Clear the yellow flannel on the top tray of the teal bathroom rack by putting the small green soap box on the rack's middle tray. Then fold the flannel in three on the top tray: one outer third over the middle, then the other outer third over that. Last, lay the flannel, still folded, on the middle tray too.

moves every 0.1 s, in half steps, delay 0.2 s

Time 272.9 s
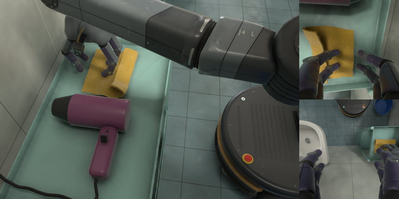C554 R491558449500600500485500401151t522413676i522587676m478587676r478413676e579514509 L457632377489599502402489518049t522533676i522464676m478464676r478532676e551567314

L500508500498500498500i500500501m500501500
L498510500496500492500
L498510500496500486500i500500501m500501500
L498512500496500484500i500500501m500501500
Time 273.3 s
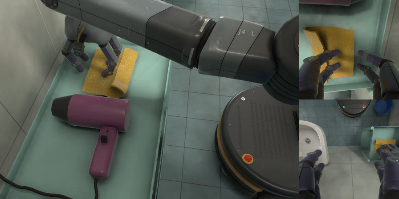C554 R491558449500600500485500401151t522413676i522587676m478587676r478413676e579514509 L458632377490600502402490518048t522533676i522465676m478465676r478532676e551567314

L498512500496500488500m500501500
L500510500498500492500i500500501
L500510498m500501500
Li500501500
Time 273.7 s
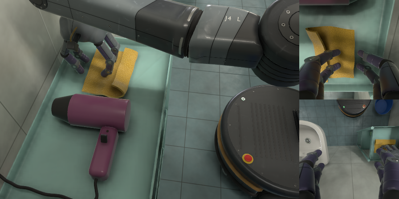C554 R491558449500600500485500401151t522413676i522587676m478587676r478413676e579513509 L457633377501600499402501518047t522533676i522466676m478466676r478532676e547565322

Li500500499
Li500500499m500501501
Li500500501
Li500500501
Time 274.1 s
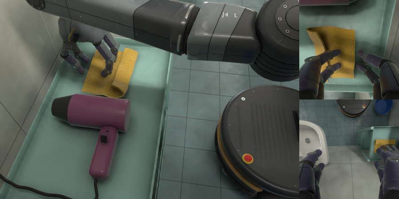C554 R491558449500600500485500401151t522413676i522587676m478587676r478413676e579514509 L458633377503600499402503518046t522533676i522467676m478467676r478532676e547565324

Lt500499500m500501500
L504508498500498500500t500495499i500506499m500507499r500494499
L506508498t500495500i500506500m500506500r500495500
L506508498500500500500t500499500i500501500m500501500r500499500
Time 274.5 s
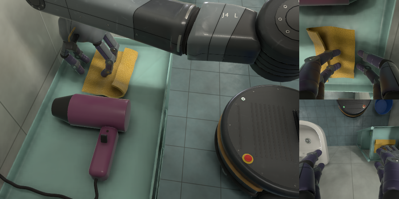C554 R491558449500600500485500401151t522413676i522587676m478587676r478413676e579514509 L458633377503600499402503518046t522533676i522467676m478467676r478532676e547565324

L506506498t500494499i500510498m500509498r500492498
L508508498500500498500t500496500i500504500m500504500r500496500
L508506498t500492498i500510498m500510498r500489498
L506506498t500485495i500521493m500521493r500479493
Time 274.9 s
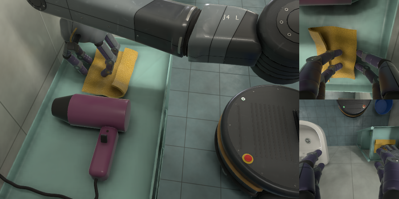C554 R491558449500600500485500401151t522413676i522587676m478587676r478413676e579514509 L459633377503600499402504518037t522528676i522472675m478473675r478528675e547565323

L508506498t500477491i500532486m500532486r500468486
L508504498498500498500t500480492i500527488m500528488r500473488
L506500498t500485494i500519491m500522490r500478490
L506500498500500498500t500485494i500520491m500522490
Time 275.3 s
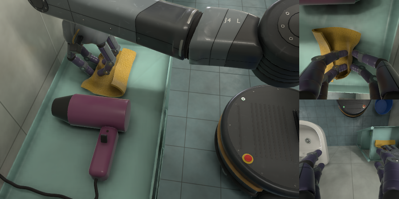C554 R491558449500600500485500401151t522413676i522587676m478587676r478413676e579514509 L460634376504600499402505518002t522513671i522491670m478489671r478511671e548566321

L506500498500500498500m500523490r500477490
L506502498500500496500t500483493m500523489r500476489
L506502500i500519491
L506502500498500496500t500482492i500520491m500524488r500475488
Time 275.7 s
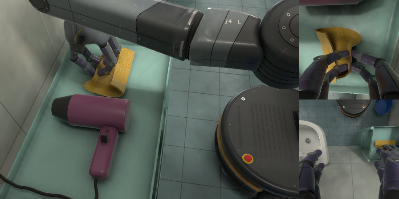C554 R491558449500600500485500401151t522413676i522587676m478587676r478413676e579514509 L462634376506600498402506518001t522513673i522493670m478490671r478511672e548566321

L506502500t500481491m500525488
L506502500500500498500r500474488
Li500521490r500474487
Lm500526487
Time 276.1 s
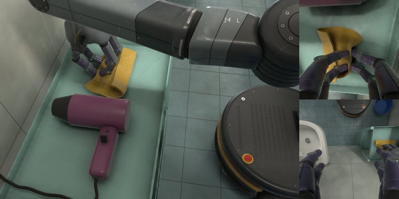C554 R491558449500600500485500401151t522413676i522587676m478587676r478413676e579514509 L463634376508600498402509517001t522513674i522493670m478490672r478511672e548566322

Lt500480491
hold
Lt500480490r500473486
Lt500480490i500522489
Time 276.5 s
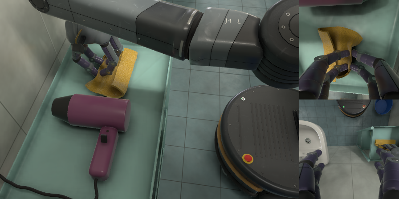C554 R491558449500600500485500401151t522413676i522587676m478587676r478413676e579514509 L463634376509600498402509517001t522513674i522493670m478490673r478511673e548566321

Lm500527486
hold
hold
hold
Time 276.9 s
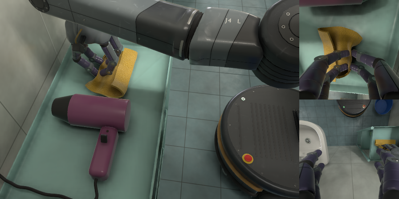C554 R491558449500600500485500401151t522413676i522587676m478587676r478413676e579514509 L463634376509600498402509517001t522513674i522493671m478490673r478511673e548566321

hold
hold
hold
hold
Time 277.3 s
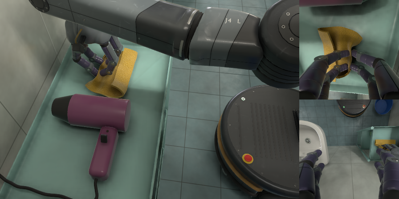C554 R491558449500600500485500401151t522413676i522587676m478587676r478413676e579514509 L463634376509600498402509517001t522513674i522493671m478490673r478511673e548566321

hold
hold
hold
hold
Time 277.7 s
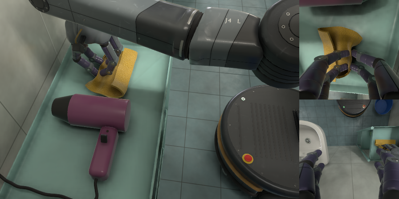C554 R491558449500600500485500401151t522413676i522587676m478587676r478413676e579514509 L463634376509600498402509517001t522513674i522493671m478490673r478511673e548566321

hold
hold
hold
hold
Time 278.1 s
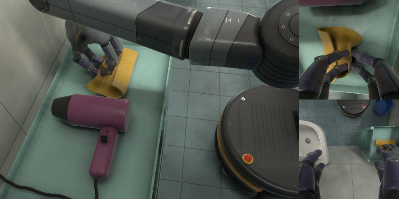C554 R491558449500600500485500401151t522413676i522587676m478587676r478413676e579514509 L463634376509600498402509517001t522513674i522493671m478490673r478511673e548566321

hold
hold
hold
hold
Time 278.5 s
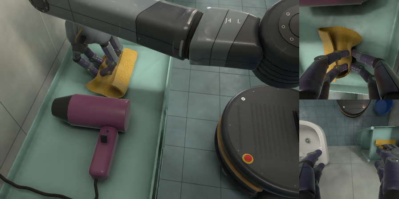C554 R491558449500600500485500401151t522413676i522587676m478587676r478413676e579514509 L463634376509600498402509517001t522513674i522493671m478490673r478511673e548566321

hold
hold
hold
hold
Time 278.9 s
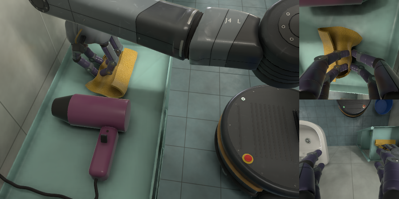C554 R491558449500600500485500401151t522413676i522587676m478587676r478413676e579514509 L463634376509600498402509517001t522513674i522493671m478490673r478511673e548566321

hold
hold
hold
hold
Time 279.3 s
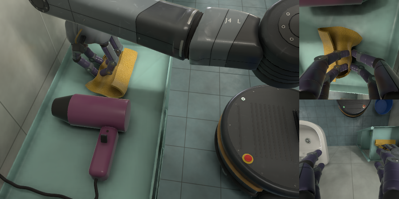C554 R491558449500600500485500401151t522413676i522587676m478587676r478413676e579514509 L463634376509600498402509517001t522513674i522493671m478490673r478511673e548566321

L502494500500500502500
L502484500502500504500
L506476498504500510500
L510472498504500516500
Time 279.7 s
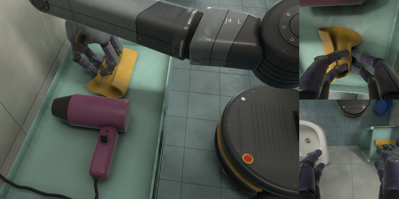C554 R491558449500600500485500401151t522413676i522587676m478587676r478413676e579514509 L463633376508600498402508517001t522513674i522493670m478490673r478511673e548566321

L516474498502498522500
L520476498505498526500
L524482495505500528500t500479490
L528486493505498530500r500473486
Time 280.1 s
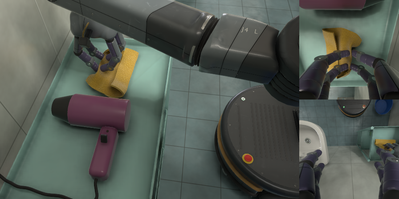C554 R491558449500600500485500401151t522413676i522587676m478587676r478413676e579514509 L465628375496600500402496517000t522513675i522493670m478490673r478511673e552566311

L532494495507498530500
L532500495507500530500i500523489r500473486
L530506495505500526500
L528508497502500518500
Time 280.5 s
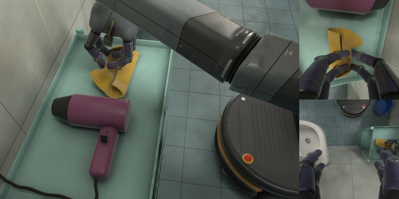C554 R491558449500600500485500401151t522413676i522587676m478587676r478413676e579514509 L470625374473596504405473515000t522513675i522493670m478490673r478511673e561566295

L524512497502500510500m500528486r500472486
L518514498502498506500
Lt500478489
L504502500m500528485
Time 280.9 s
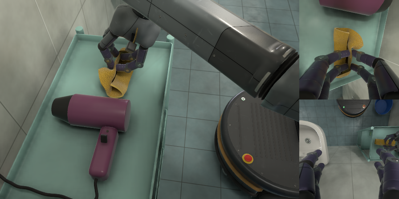C554 R491558449500600500485500401151t522413676i522587676m478587676r478413676e579514509 L476626374459591506410459514000t522513675i522494671m478490673r478510673e569566286

hold
Lm500529484
Li500523488
hold
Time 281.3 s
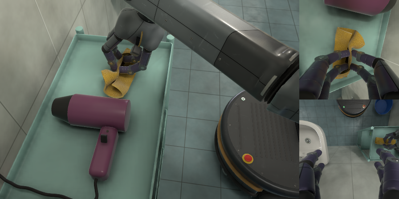C554 R491558449500600500485500401151t522413676i522587676m478587676r478413676e579514509 L477627373458591506410458513000t522513675i522494671m478489674r478510673e570567285

hold
hold
hold
hold
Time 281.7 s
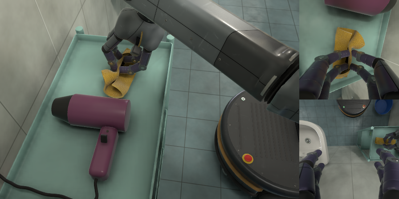C554 R491558449500600500485500401151t522413676i522587676m478587676r478413676e579514509 L477628373458591506410458513000t522513675i522494671m478489674r478510673e570567285

hold
hold
hold
Li500524488
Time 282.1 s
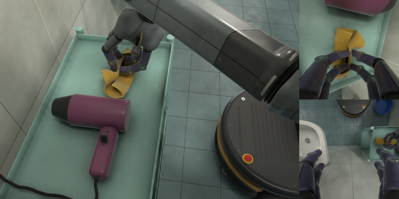C554 R491558449500600500485500401151t522413676i522587676m478587676r478413676e579514509 L477628373458591506410458513000t522513675i522494671m478489674r478510673e570567285

hold
hold
hold
hold
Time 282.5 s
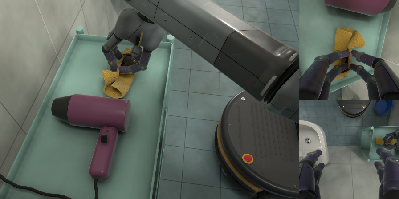C554 R491558449500600500485500401151t522413676i522587676m478587676r478413676e579514509 L477628373458591506410458513000t522513675i522493671m478489675r478509673e570567285

hold
hold
hold
hold
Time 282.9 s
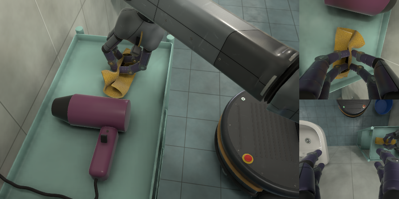C554 R491558449500600500485500401151t522413676i522587676m478587676r478413676e579514509 L477628373458591506410458513000t522513675i522493671m478489675r478509673e570567285

hold
hold
hold
hold
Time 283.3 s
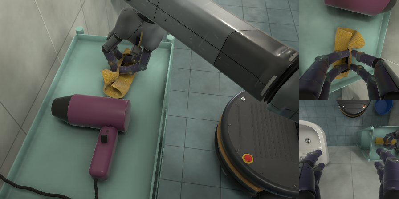C554 R491558449500600500485500401151t522413676i522587676m478587676r478413676e579514509 L477628373458591506410458513000t522513675i522493671m478489675r478509673e570567285

hold
hold
hold
hold
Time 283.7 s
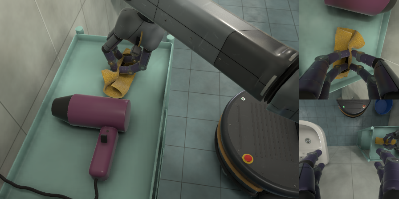C554 R491558449500600500485500401151t522413676i522587676m478587676r478413676e579514509 L477628373458591506410458513000t522513675i522493671m478489675r478509673e570567285

hold
L502500500500492504500
L504502500500482508500
L508502502500476510500
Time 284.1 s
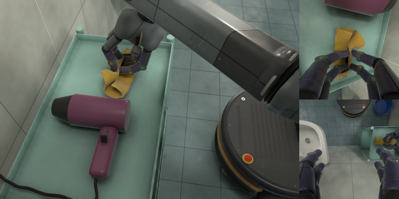C554 R491558449500600500485500401151t522413676i522587676m478587676r478413676e579514509 L477628373458591506410458513000t522513675i522493671m478489675r478509673e570567285

L508502504500474510500t501478489
L508502504500476510500
L506502502498478508500
L504502502498486504500
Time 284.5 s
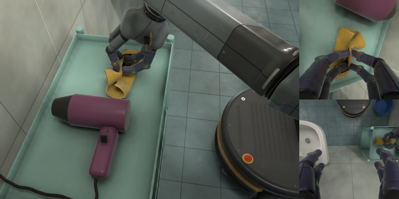C554 R491558449500600500485500401151t522413676i522587676m478587676r478413676e579514509 L478628373452588500412452498000t521513675i522493671m478489675r478509673e570567286

L500500500
Lt500478489
hold
hold
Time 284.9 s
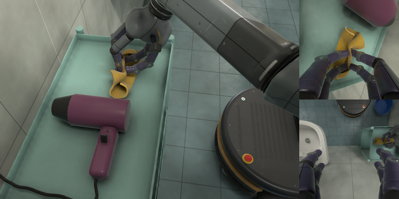C554 R491558449500600500485500401151t522413676i522587676m478587676r478413676e579514509 L479628374449586494415448490000t522513675i522493672m478488675r478509672e569568287

L502500500500500498500t500480490i500522489m500528485r500476488
L502498500500500496500t500483492i500518492m500524488r500480491
L500498500502502492500t500488495i500512496m500518492r500486495
L500498500502502488500t500498498i500498501m500504497r500499500
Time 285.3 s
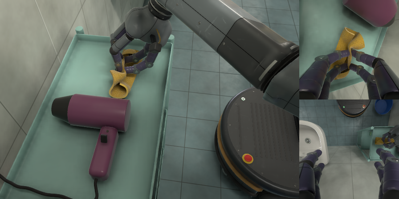C554 R491558449500600500485500401151t522413676i522587676m478587676r478413676e579514509 L479628373449586494415449490000t522513675i522493672m478488675r478509672e569568287

L502496500502504484500t500505501i500489504m500494501r500509503
L504496502502504482500i500488504m500494500r500510503
L504496500502502482500t501510501i500484503m500489501r500515503
L502496500504502482500t500505500i500493501m500494500r500507501
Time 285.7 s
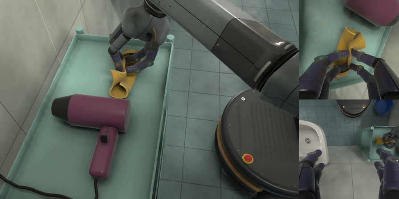C554 R491558449500600500485500401151t522413676i522587676m478587676r478413676e579514509 L479628373457590495410457491005t522514675i522490673m478486675r478511674e567568288

L502498500502504484500t500507500i500493500m500493500r500507500
L504498500502504486500t500503500i500497500
L506498500502502488500r500502500
L506496498500502490500
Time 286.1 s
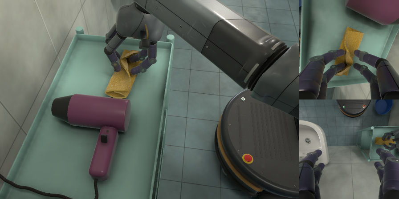C554 R491558449500600500485500401151t522413676i522587676m478587676r478413676e579514509 L480627373469595497405469492026t522523676i522477676m478478676r478523676e565568291

L506498500500504492500
L504498500
L502500500500502498500
hold
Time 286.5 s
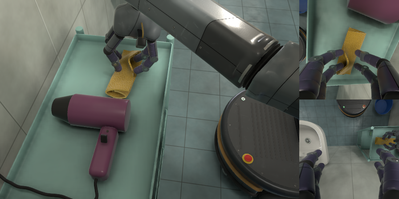C554 R491558449500600500485500401151t522413676i522587676m478587676r478413676e579514509 L482627373476597498403476494031t522525676i522475676m478475676r478525676e564568292

hold
hold
hold
L502498500500504498500t500503500i500498500m500498500r500502500
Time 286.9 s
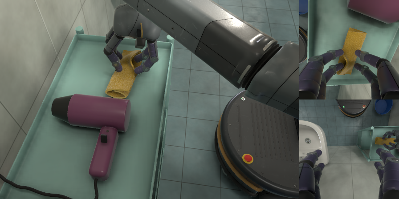C554 R491558449500600500485500401151t522413676i522587676m478587676r478413676e579514509 L482627373477597499403477495031t522525676i522475676m478475676r478525676e564568292

L504498498500508496500t500504500i500496500m500497500r500504500
L504500496500510496500t500505500i500495500m500495500r500505500
L504500496502510496500i500497500m500497500
L504500496502510494500t500504500i500495500m500495500r500505500
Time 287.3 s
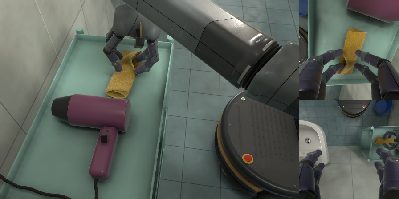C554 R491558449500600500485500401151t522413676i522587676m478587676r478413676e579514509 L482627373479598499402479498034t522527676i522473676m478473676r478527676e564568292

L504500496500510494500i500497500
L504500498500510496500t500505500i500495500m500494500r500505500
L504500498500510496500t500503500m500497500
L498500498498510494500t500505500i500494500m500495500r500505500
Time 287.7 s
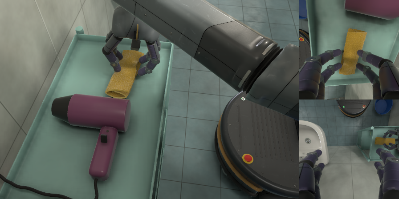C554 R491558449500600500485500401151t522413676i522587676m478587676r478413676e579514509 L483627372483598501402483506044t522532676i522468676m478468676r478532676e565568292

L494498500498510492500i500497500m500497500r500503500
L492498502500508492500t500506500i500494500m500494500r500506500
L490498502500508494500t500503500i500497500m500497500r500503500
L492498500498508494500t500506500i500494500m500494500r500506500
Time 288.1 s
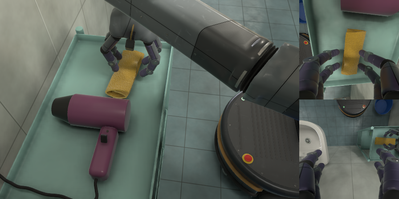C554 R491558449500600500485500401151t522413676i522587676m478587676r478413676e579514509 L483627372487599502402487514055t522537676i522463676m478463676r478537676e563568293

L492498500498508494500t500503500i500497500m500496500r500503500
L492498502498508494500t500506500i500494500m500494500r500506500
L492498502498510492500t500503500i500496500r500504500
L492498502500510492500t500506500i500494500m500494500r500506500
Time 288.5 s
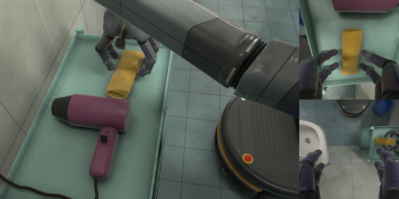C554 R491558449500600500485500401151t522413676i522587676m478587676r478413676e579514509 L481626372492600501402492520065t522543676i522458676m478458676r478542676e561567296

L492498502500508494500
hold
L500500502r500502500
L500500500498500500500
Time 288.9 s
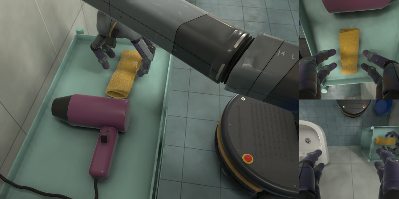C554 R491558449500600500485500401151t522413676i522587676m478587676r478413676e579514509 L480626373498600501404498526076t522548676i522453676m478453676r478547676e558567300

hold
L500500500500500500500
hold
L500502500
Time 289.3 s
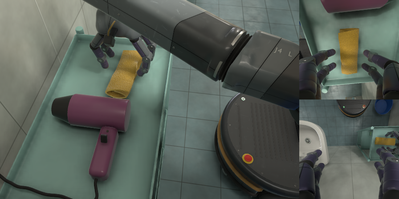C554 R491558449500600500485500401151t522413676i522587676m478587676r478413676e579514509 L480626373498600500404498527078t522549676i522452676m478451676r478549676e558567300

L498512498500498498500
L498522498500496496500
L498526500500496498500
L500526500
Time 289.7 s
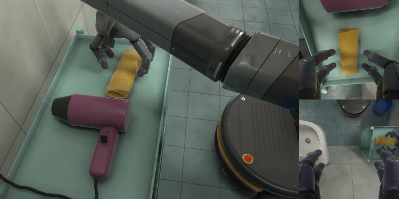C554 R491558449500600500485500401151t522413676i522587676m478587676r478413676e579514509 L480627373499600500404499526078t522549676i522452676m478451676r478549676e558567300

L502520500
L500512500t500499500i500501500m500502500r500499500
L500508500t500495499i500507499m500507499r500493499
Lt500499500i500501500m500501500r500499500
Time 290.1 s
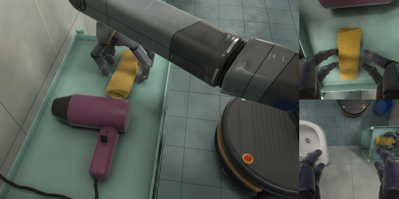C554 R491558449500600500485500401151t522413676i522587676m478587676r478413676e579514509 L479633373500600500403500525078t522549676i522452676m478451676r478549676e558569301

L500502500i500499500
Lt500495500i500504500m500504500r500496500
Lt500488500i500512500m500512500r500488500
Lt500488500
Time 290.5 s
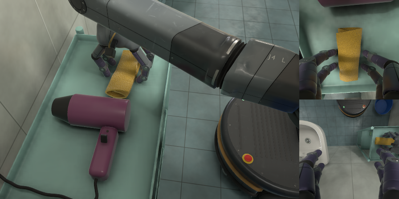C554 R491558449500600500485500401151t522413676i522587676m478587676r478413676e579514509 L479634373500600500403500525073t522547676i522455676m478454676r478546676e558570301

Lt500488500i500512500m500512500r500488500
Lt500488500i500512500m500512500r500488500
Lt500489500i500512500m500512500r500488500
Lt500494498i500509498m500509498r500490498
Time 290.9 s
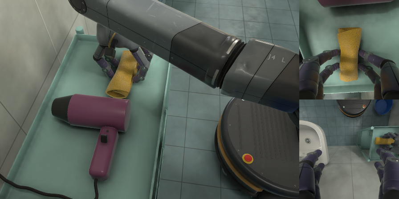C554 R491558449500600500485500401151t522413676i522587676m478587676r478413676e579514509 L479634373500600500403500525050t522535676i522465676m478465676r478535676e558569301

Lt500485494i500523492m500522492r500477492
Lt500478491i500531487m500531487r500468487
Lt500482494i500524491m500523491r500476491
Lt500491498i500512496m500514495r500486495
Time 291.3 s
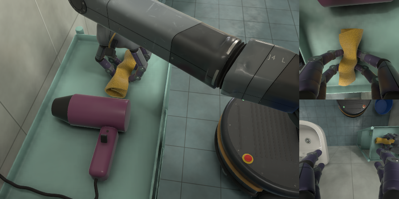C554 R491558449500600500485500401151t522413676i522587676m478587676r478413676e579514509 L479634373500600500403500525024t522522674i522479674m478479674r478521674e558570301

Lt500496500i500507499m500509498r500492498
Lt500499501i500503500m500505500r500496500
Lt500500501i500501501m500502501r500498501
Lt500500501i500499501m500501501r500500501
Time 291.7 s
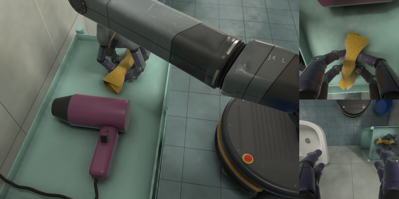C554 R491558449500600500485500401151t522413676i522587676m478587676r478413676e579514509 L479634373500600500403500525006t522513672i522488672m478486672r478513672e558570301

Lt500501501i500498501m500500501r500500501
Li500499501r500500501
Li500499501m500500501r500500501
Li500498501r500501500
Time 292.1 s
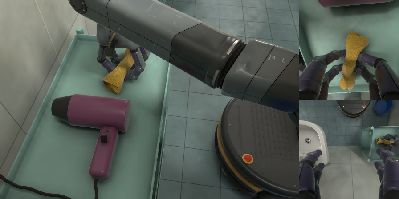C554 R491558449500600500485500401151t522413676i522587676m478587676r478413676e579514509 L479634373500600501403500525010t522516675i522486674m478484674r478515674e558570301

Lt500501501m500499501r500500501
Lm500499500r500501501
Li500499501
hold
